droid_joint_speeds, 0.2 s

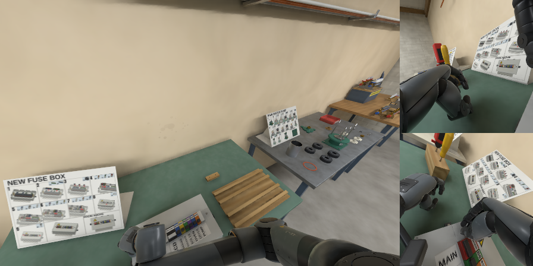R joints 29 17 -78 111 8 -67 40, 346 164 935, 0 0 -100, 60 80 0, 0, tips 17 39 124, 24 54 124, 6 54 124, -13 41 59. L joints -37 27 -39 103 -78 -81 150, 297 296 870, 60 31 -74, -16 -85 -50, 5, tips 18 -31 108, 25 -61 109, 6 -44 74, -13 -40 66. Torso joints 792. Base. Head -14 34. Camera 136 -22 1565, 80 -20 -56, -25 -97 0

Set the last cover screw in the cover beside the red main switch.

[-0.01, 0.01, -0.01, 0.00, -0.01, 0.02, 0.00, 1.00, 0.000, 0.000, 0.000, 0.000, 0.000, 0.000, 0.000, 0.000, 0.000, 0.000, 0.000, 0.000, 0.00, 0.00, 0.00, 0.00, 0.00, 0.00, 0.00, 0.95, 0.000, 0.000, 0.000, 0.000, 0.000, 0.000, 0.000, 0.000, 0.000, 0.000, 0.000, 0.000, 0.000, 0.000, 0.000, 0.00, 0.00, 0.00]
